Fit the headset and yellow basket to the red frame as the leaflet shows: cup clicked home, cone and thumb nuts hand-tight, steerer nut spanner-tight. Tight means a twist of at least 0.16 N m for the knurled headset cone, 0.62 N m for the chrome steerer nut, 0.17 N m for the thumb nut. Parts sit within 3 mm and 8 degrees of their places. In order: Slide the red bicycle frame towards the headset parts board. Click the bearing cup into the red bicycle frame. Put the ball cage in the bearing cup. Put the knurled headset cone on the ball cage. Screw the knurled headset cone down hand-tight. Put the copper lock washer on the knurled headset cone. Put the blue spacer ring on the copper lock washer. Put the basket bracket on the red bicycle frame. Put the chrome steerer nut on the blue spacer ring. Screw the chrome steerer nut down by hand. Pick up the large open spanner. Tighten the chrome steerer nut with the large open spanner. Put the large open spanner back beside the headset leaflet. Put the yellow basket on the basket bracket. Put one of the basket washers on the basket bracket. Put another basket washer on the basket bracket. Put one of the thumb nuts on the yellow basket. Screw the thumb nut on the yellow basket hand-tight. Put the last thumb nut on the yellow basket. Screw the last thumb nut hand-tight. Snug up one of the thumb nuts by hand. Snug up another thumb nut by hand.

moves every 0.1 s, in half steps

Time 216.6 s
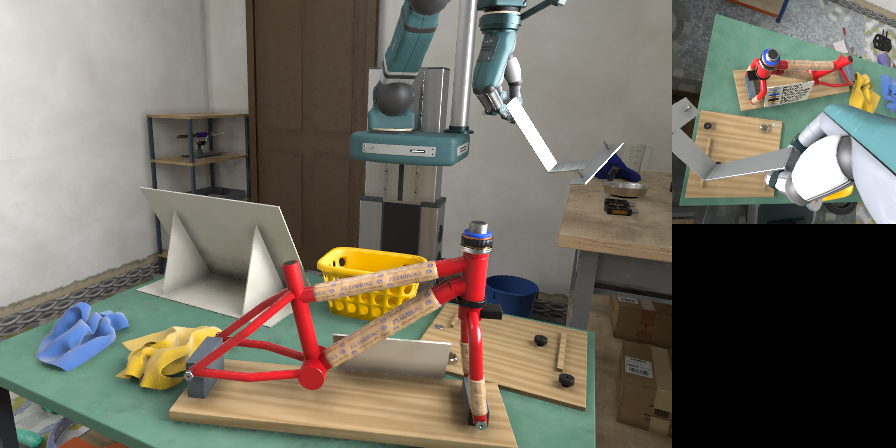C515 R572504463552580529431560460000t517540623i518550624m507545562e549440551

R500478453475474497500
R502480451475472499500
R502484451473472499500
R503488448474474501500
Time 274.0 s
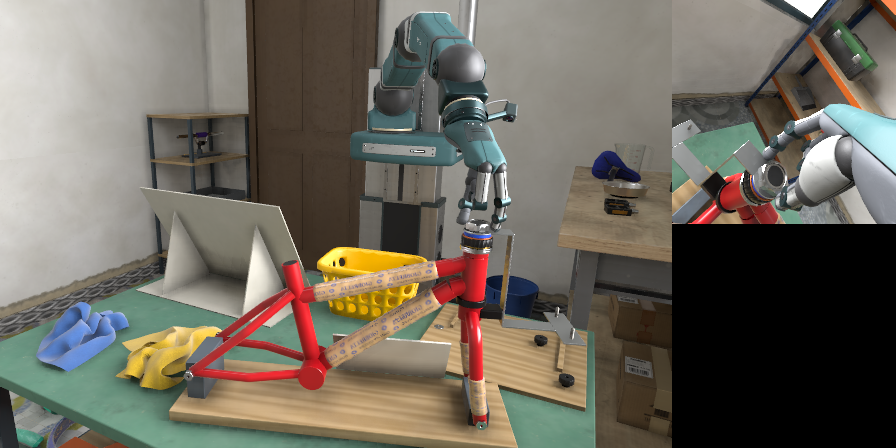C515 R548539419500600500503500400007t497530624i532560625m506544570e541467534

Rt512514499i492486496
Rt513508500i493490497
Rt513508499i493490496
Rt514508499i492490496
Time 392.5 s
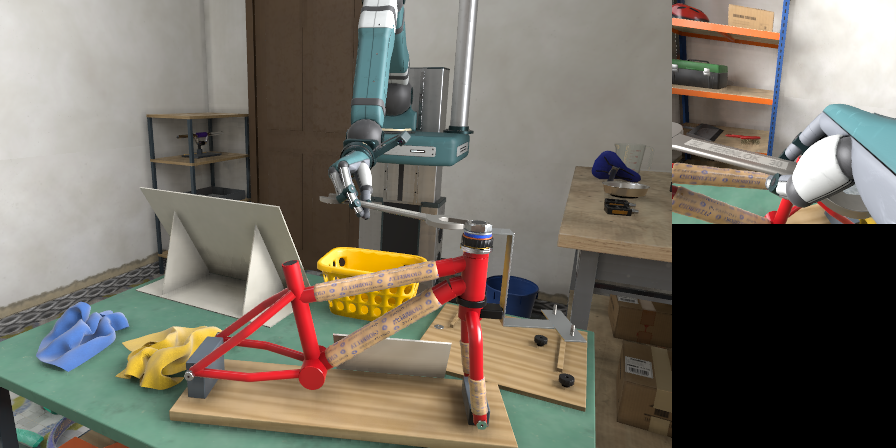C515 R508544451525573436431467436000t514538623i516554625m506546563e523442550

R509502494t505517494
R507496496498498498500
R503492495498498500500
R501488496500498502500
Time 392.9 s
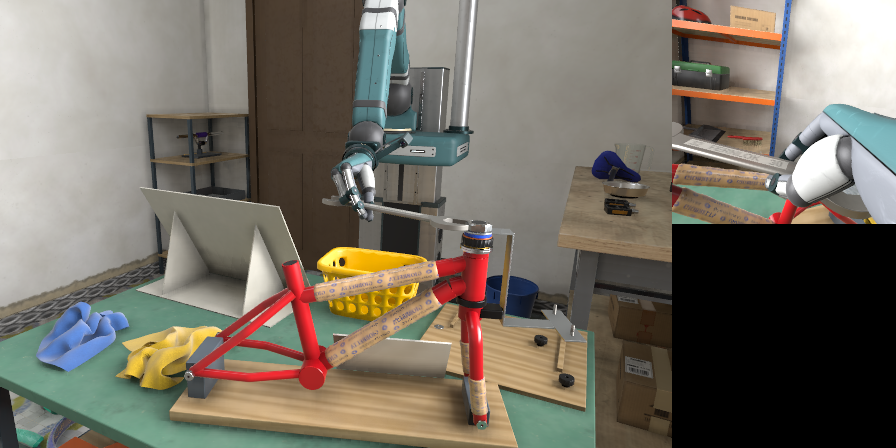C515 R509545450525572436432466435000t515538623i516554625m506546563e524443549

R501488496502498502500
R501488496502498502500
R501490496502498502500
R499490496502498502500
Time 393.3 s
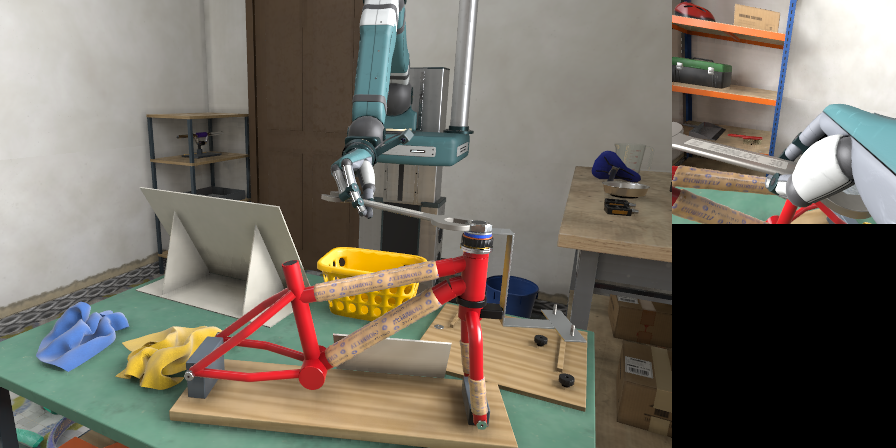C515 R509543449524575438433466433000t515538623i516554625m506546563e524442550

R499490496500498502500
R499488496501498504500
R499486496503498504500
R499486494503498504500
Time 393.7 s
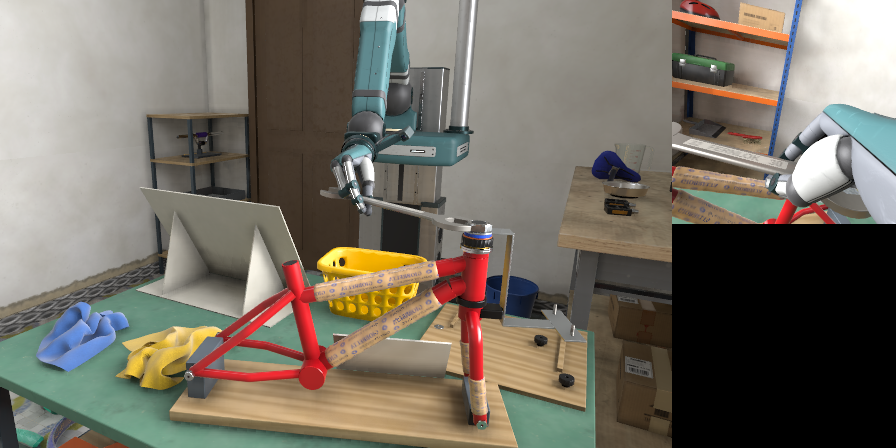C515 R509542448523577440436466432000t515538623i516554625m506546563e524441551

R499484494503498504500
R496486493503498504500
R497486495503498504500
R497486495503498504500
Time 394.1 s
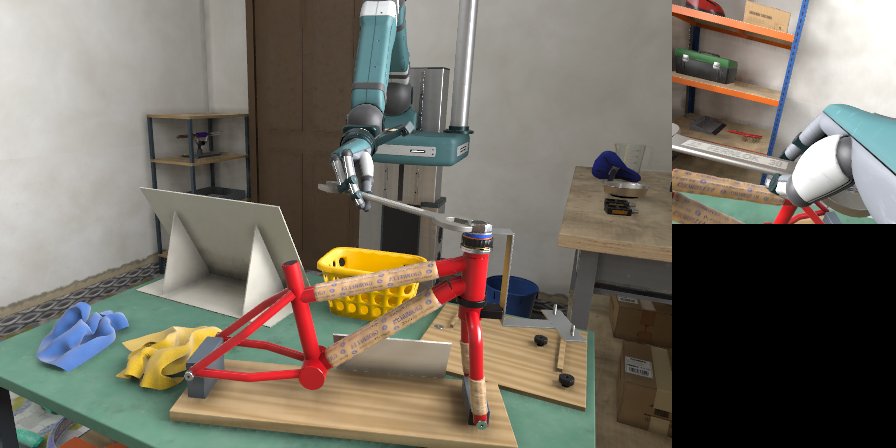C515 R508539447521579442438465430000t515538623i516554625m506546563e524440552

R497484495503498504500
R497486495503498504500
R497486495503498504500
hold
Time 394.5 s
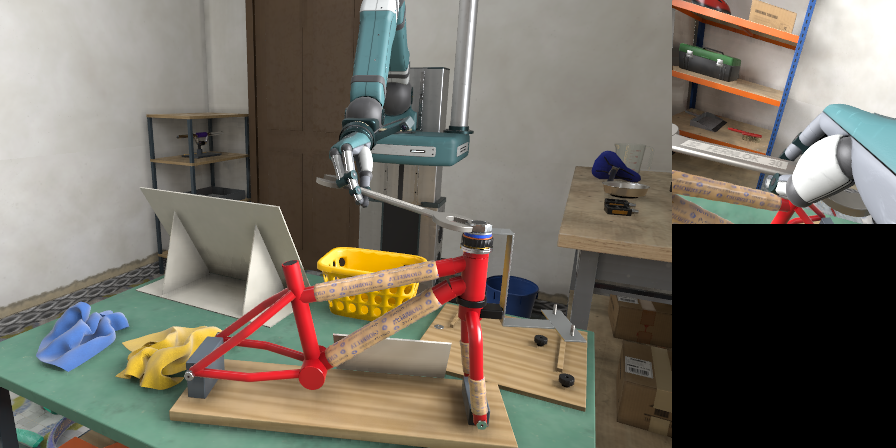C515 R507537445519581445441465427000t515538623i516554625m506546563e524439552

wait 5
R498496500
hold
hold
R500496502
R502496502
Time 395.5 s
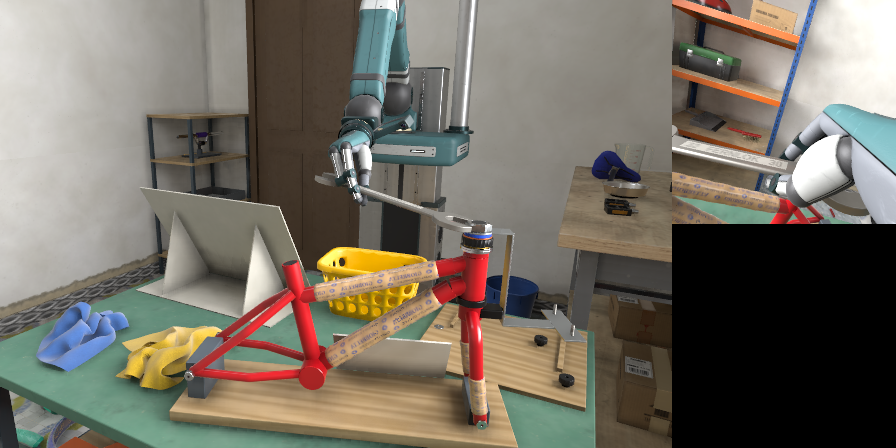C515 R507537445519582445441465427000t515538623i516554625m506546563e524439553

R508500498497500496500
R513504495497500495500t506516494i504480490
R515506495497500495500
R515504495497500495500
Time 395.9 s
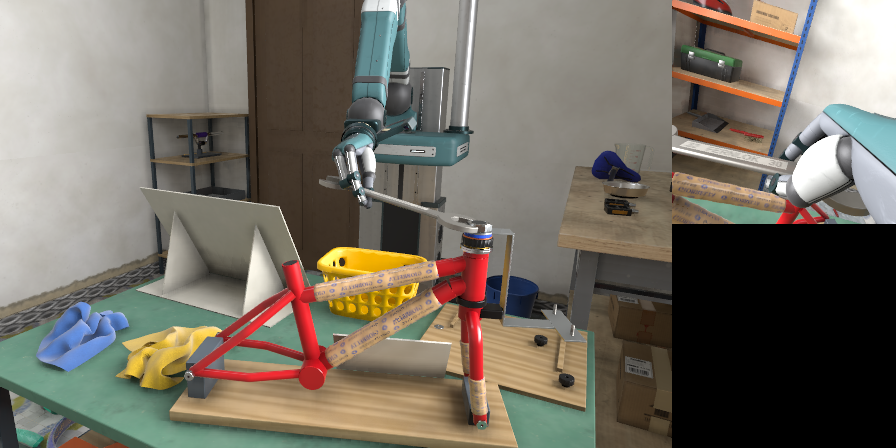C515 R509538444520581444440465428000t515538623i517553624m506545563e525440552

R518504496494500493500
R518506496494500493500
R516510497494500493500
R512512499494502493500
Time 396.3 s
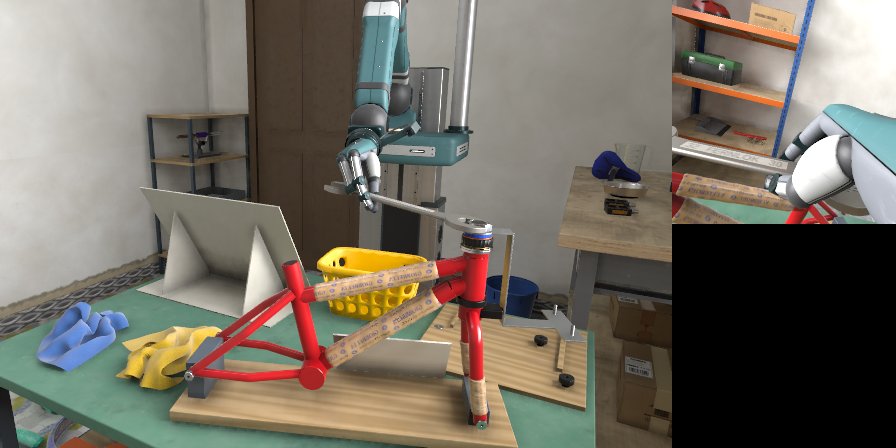C515 R511540443523578442439465429000t515538623i517553624m506546562e525442550

R511514502494502493500
R509516504494502491500
R509516504494502493500
R507514505494502493500
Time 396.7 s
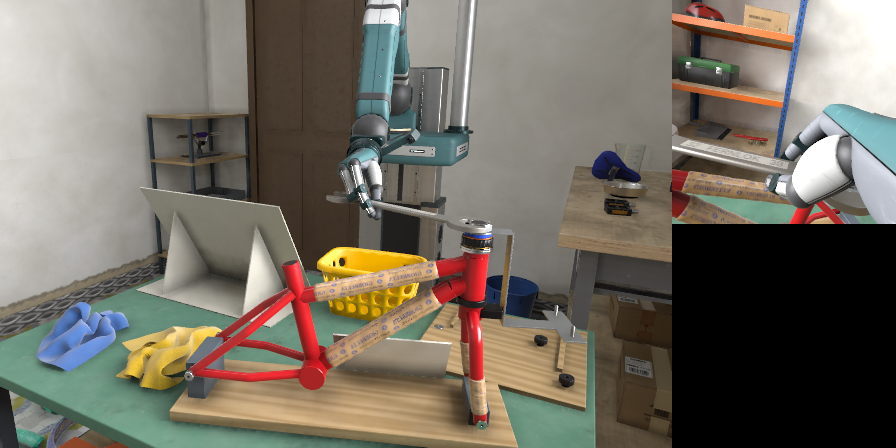C515 R512543444525575439436465431000t515538623i517553624m506546562e525444548

R507508503
hold
hold
hold
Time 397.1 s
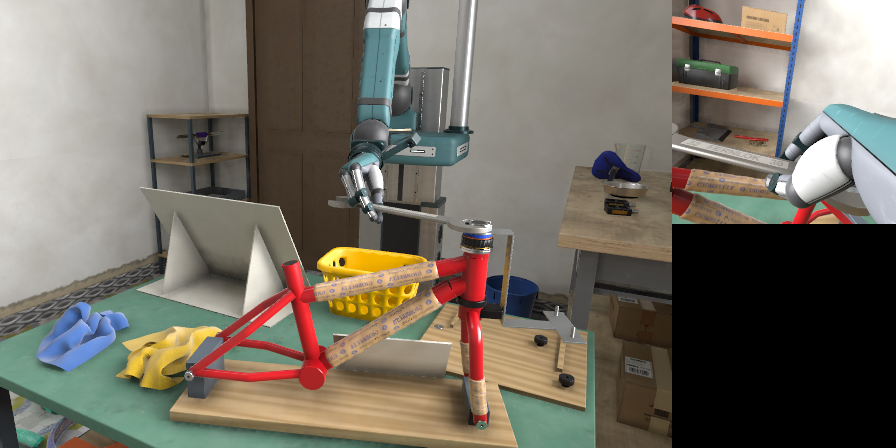C515 R513544444526574438435466432000t516538623i517553624m506546562e525445547

R502498498500500500500
R501498496501498504500
R501498496501498506500
R499498496501498504500
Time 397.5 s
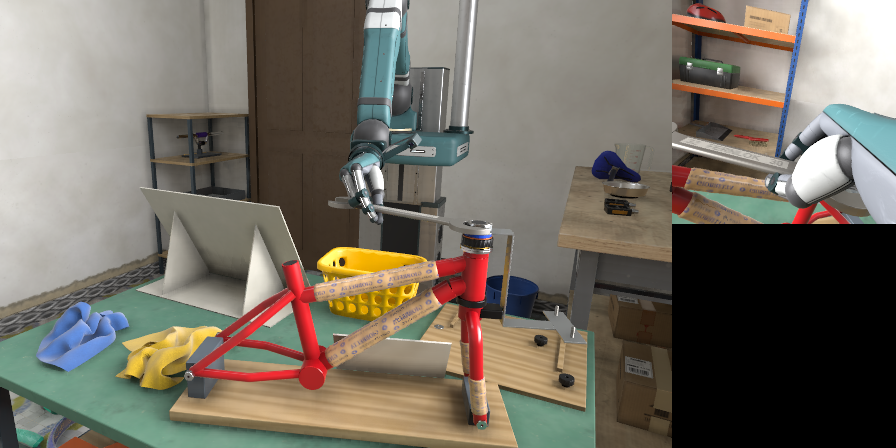C515 R513544443525575439437464431000t516538623i517552624m506545562e525445547

R497498496501498504500
R497498495501498504500
R497498495501498506500
R497498496501498504500
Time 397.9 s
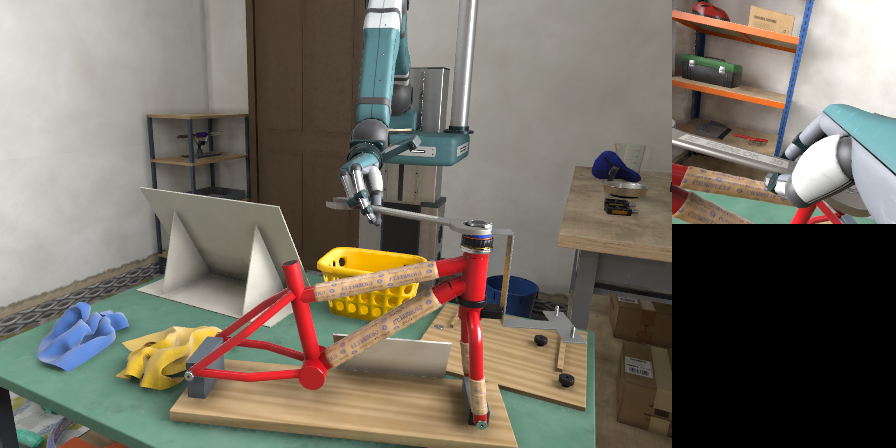C515 R512545442523577440439463430000t517538623i517551623m506545562e525446547

R500498498500498502500
hold
hold
hold
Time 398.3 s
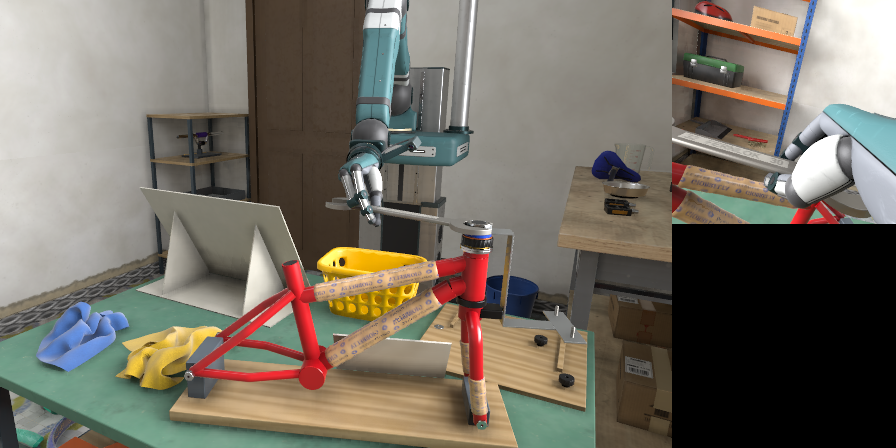C515 R512545442522577440440462429000t517538623i517551623m506545562e525446546

R506498511
R512496520
R518496525500498498500
R519496525t502516495i503483492
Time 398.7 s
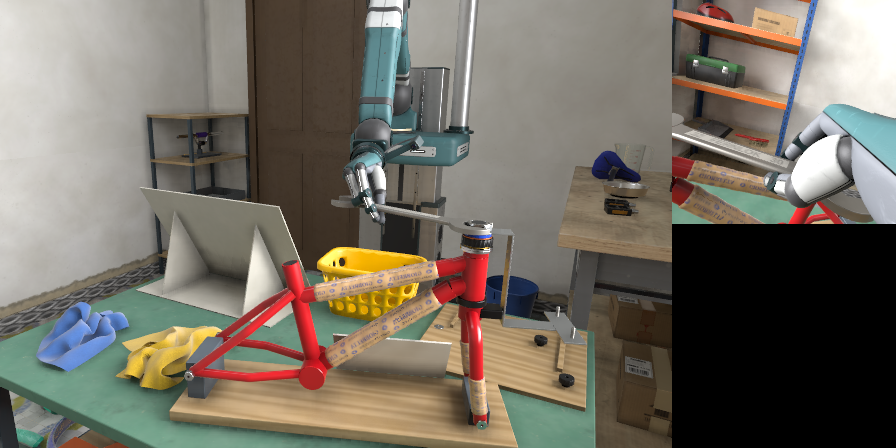C515 R514545445523577440440462429000t518538623i517551623m507545561e526445547

R521498524502498498500
R523496524500498498500
R528496525500496498500
R530496524
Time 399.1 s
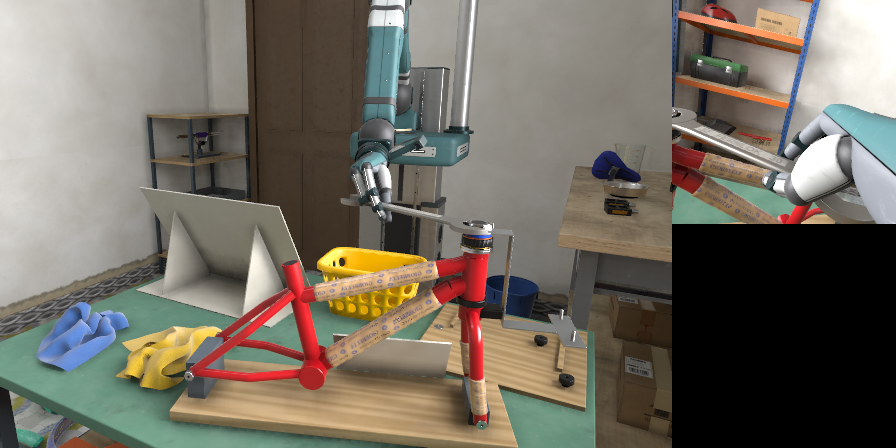C515 R517545449524577441441463428000t519538623i518553624m507545561e527443549

R532496524499496496500
R531496522
R526494515t499515495i503479491
R520494508
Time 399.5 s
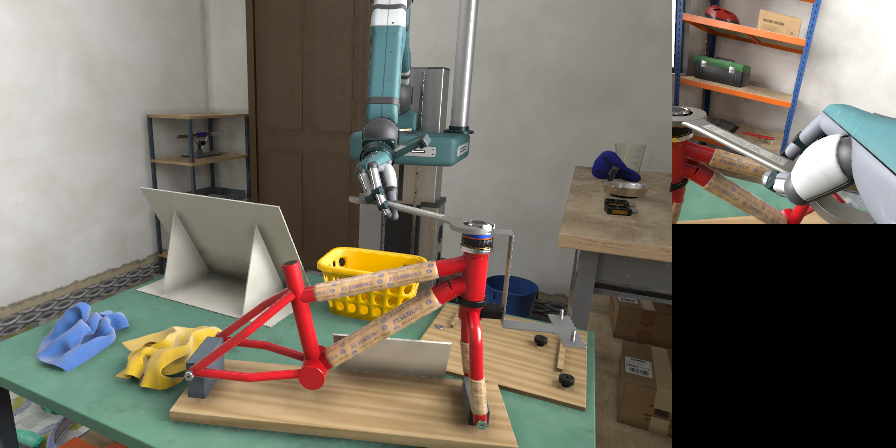C515 R520545452525577441441464428000t519538623i516555625m507545561e528441550

hold
hold
hold
R513496505506498499500t498514495i504479490
R515496505512498498500t497512497i503481492
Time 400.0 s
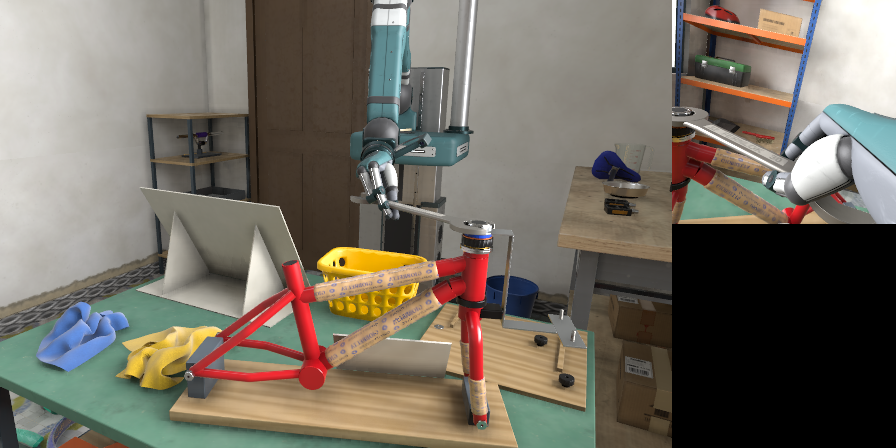C515 R520545452526578442441465427000t519538624i516555625m507545561e528441550

R515496505516498497500t497510497i503483493
R515496503518498496500
R517494503520496496500i496483493
R515494505520496498500t499512496i501486494
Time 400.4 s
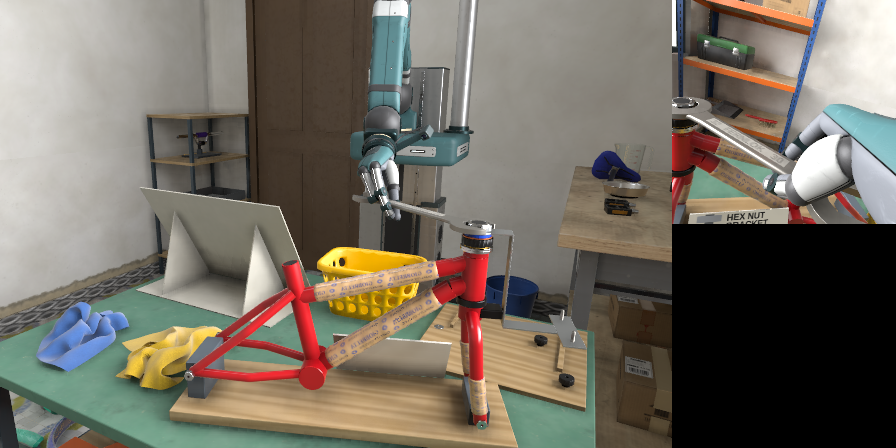C515 R521545453528583452441475423000t516536624i516554625m506545562e529438552

R511496504520498498500t501511497
R511496504522498495500i502487495
R511494504522498495500
R509494504522498497500i502488496
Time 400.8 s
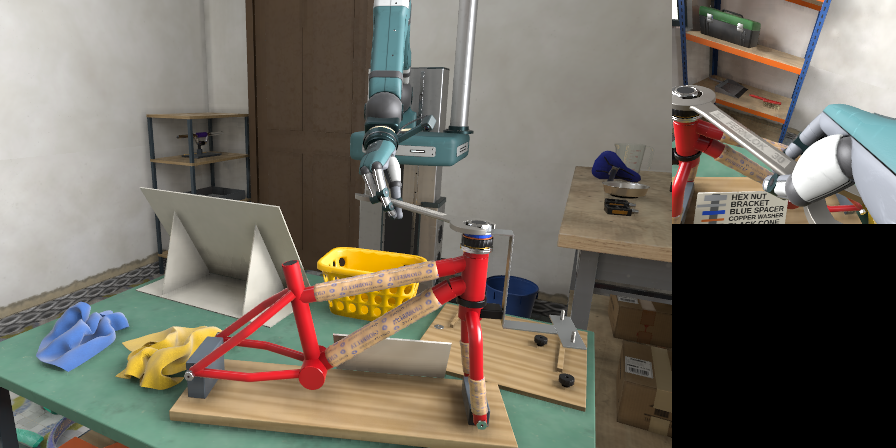C515 R522545454530589465441488420000t516535625i516554624m506545562e529436554

R509496502522498497500
R509496502520498498500t500511497
R507496503518498498500
R507496503514498499500
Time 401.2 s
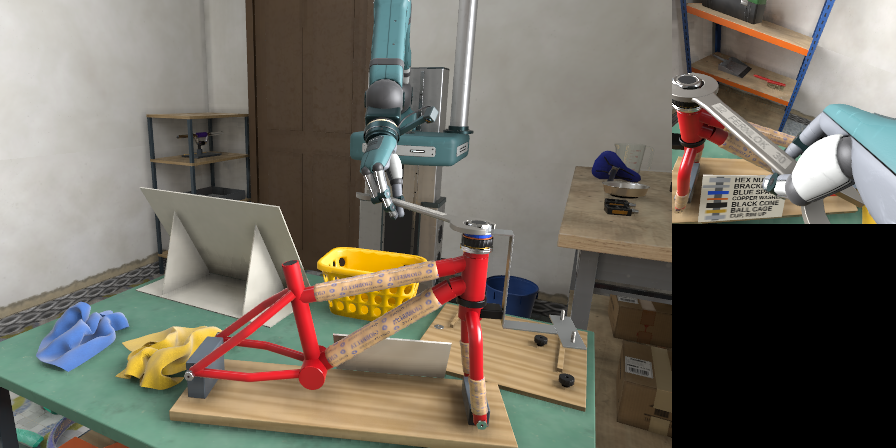C515 R523545455532592477441500419000t516536624i516555625m506545563e530436554

hold
R504496501504498499500
hold
R504498501
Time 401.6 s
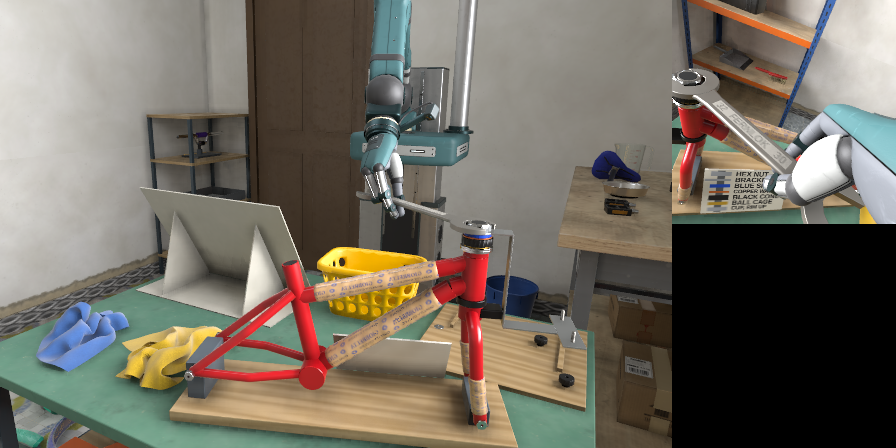C515 R523545455532593481442503419000t516536624i516555625m506545563e530436554

hold
hold
R500498498498500500500t500513496i503485494
R495500495498502498500t501520493i504478490
R492500491498504498500t501521492i504477489
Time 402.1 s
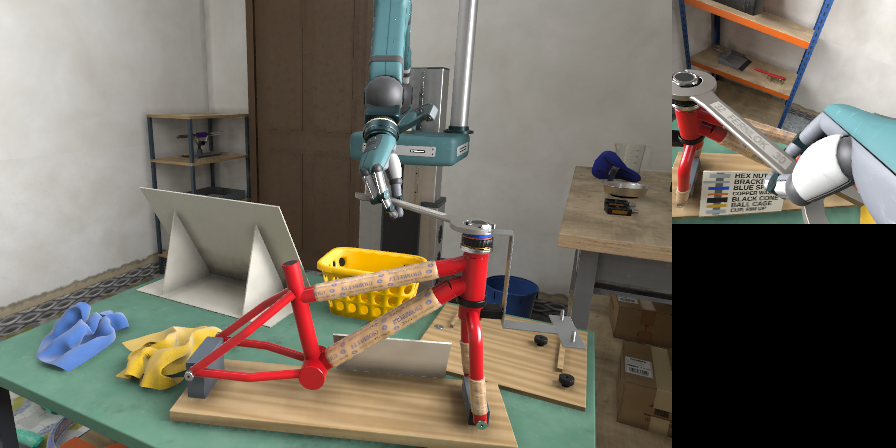C515 R522545454532592479440503420000t516536624i517553624m506545562e529436554

R492500491t501522492
R495498495t501521492
R500496500498500498500
R502496502
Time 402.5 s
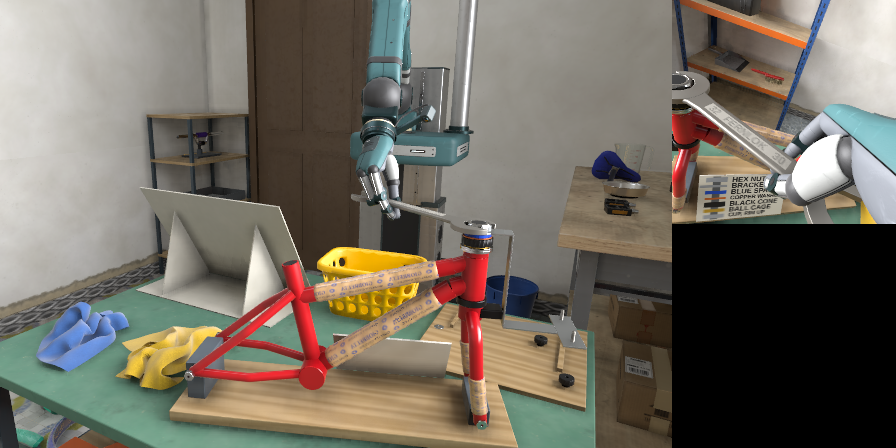C515 R521545453532592478439502420000t516537624i518552624m506545562e529437553

hold
hold
R502494502498502498500t502524490i504477488
R502490502495504495500t502525490i504476488
R503486504495506495500
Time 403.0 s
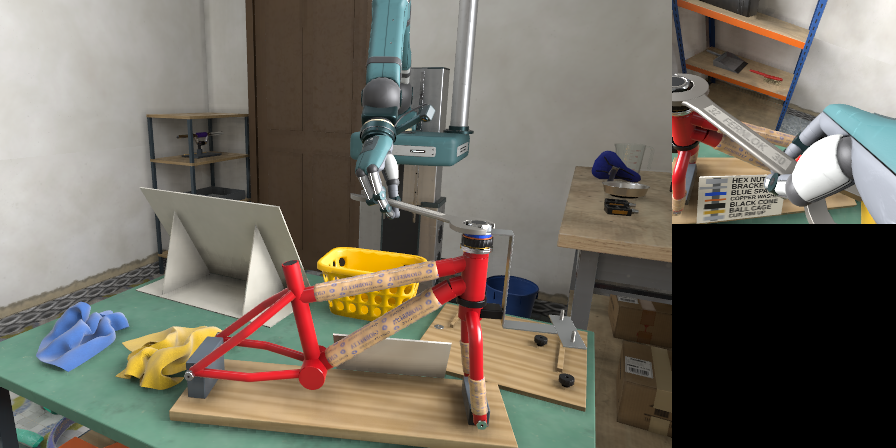C515 R521545453533591476438502421000t516537624i517551623m506546562e529437554

R503486504493506495500t503525489
R502488502493506495500
R502490502492506493500
R502490500492506493500
